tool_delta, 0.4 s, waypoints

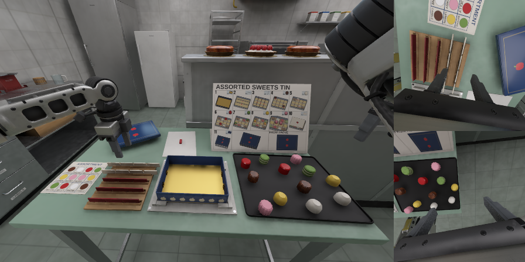R 488 206 304, 0 100 0, 99 0 10, 110. L -259 316 382, 0 100 0, 3 0 100, 56. Base. Camera 1275, 0 54 84, 100 0 0

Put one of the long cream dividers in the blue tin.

R500500500 L500501569500500499466 B500500500
